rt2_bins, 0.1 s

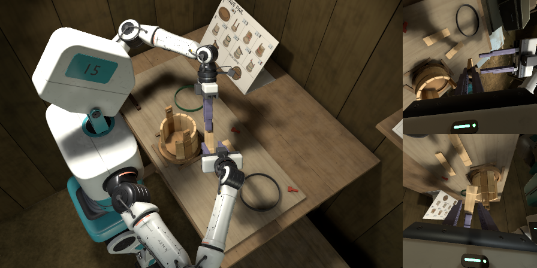R 388 -173 240, 26 77 -58, -92 39 10, 48. L 415 -104 260, -30 -50 -81, -26 -78 58, 11. Base. Camera 2 -705 1299, 30 47 -83, 84 -54 0

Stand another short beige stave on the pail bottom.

0 131 125 126 120 129 132 153 122 130 129 133 123 123 255 128 128 128
